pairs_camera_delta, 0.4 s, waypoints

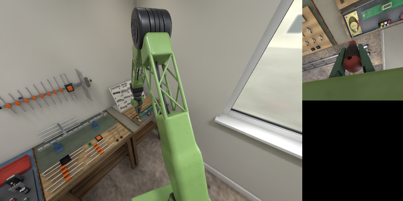R -115 98 928, 0 82 57, 71 -39 58, 32. Base. Camera 760, 0 -83 -56

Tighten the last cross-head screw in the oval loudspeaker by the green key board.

position x=+0 y=+2 z=+1 rotation rx=-0.1 ry=+20.6 rz=+14.0 grip=-32 | base forward=+0 left=+0 turn_left=+0.0
